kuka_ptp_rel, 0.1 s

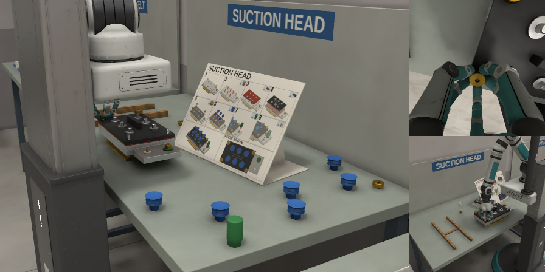R joints -75 33 129 0 18 -155, 159 376 100, 0 0 -100, -64 -77 0, 27, tips 0 -20 148, 20 -6 148, 14 18 148, -13 19 147, -20 -6 148. Torso joints 783. Base. Camera -387 -1109 526, 51 80 -31, 84 -54 0

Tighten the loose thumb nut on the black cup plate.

PTP_REL {A1 -0.01, A2 -0.06, A3 -0.01, A4 -0.05, A5 0.07, A6 11.15}
GRIP(11.2)
SET_thumb({thumb_x 0.0, thumb_y 4.1, thumb_z -1.6})
SET_index({index_x -4.3, index_y 1.0, index_z -2.3})
SET_middle({middle_x -3.5, middle_y -4.1, middle_z -1.7})
SET_ring({ring_x 3.1, ring_y -3.7, ring_z -1.8})
SET_little({little_x 5.4, little_y 1.4, little_z -1.6})
